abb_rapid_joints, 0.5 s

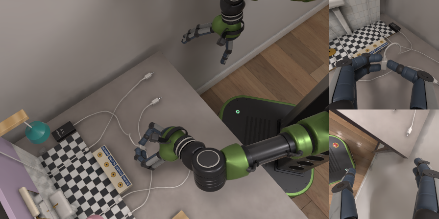R joints -23 -15 118 19 -110 30, 374 -61 867, 43 18 -88, 90 -14 41, 126, tips 0 -75 146, 12 74 147, -12 74 147. L joints 29 -16 107 61 -72 35, 505 304 886, 80 9 -59, 10 -99 -2, 8, tips 0 13 129, 12 -12 131, -12 -12 131. Torso joints 683. Camera 379 499 1684, 9 -37 -92, -98 -20 -2
T_ROB_R: MoveAbsJ [-23.0,-14.8,117.9,18.9,-110.3,29.9], vmax, fine, tool0;
T_ROB_R: g_MoveTo 126.1;
T_ROB_R: Set_thumb [0.0,-74.8,145.6];
T_ROB_R: Set_index [11.5,73.6,146.7];
T_ROB_R: Set_middle [-11.5,73.6,146.7];
T_ROB_L: MoveAbsJ [29.3,-16.3,106.7,60.7,-72.0,34.8], vmax, fine, tool0;
T_ROB_L: g_MoveTo 7.9;
T_ROB_L: Set_thumb [0.0,12.8,129.3];
T_ROB_L: Set_index [11.5,-11.9,130.8];
T_ROB_L: Set_middle [-11.5,-12.3,130.6];
Set_torso [683.3];

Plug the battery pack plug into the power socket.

T_ROB_L: MoveAbsJ [27.3,-15.4,99.6,71.5,-51.6,21.4], vmax, fine, tool0;
T_ROB_L: g_MoveTo 0.0;
T_ROB_L: Set_thumb [0.0,9.4,127.6];
T_ROB_L: Set_index [11.5,-8.8,129.4];
T_ROB_L: Set_middle [-11.5,-10.3,129.5];
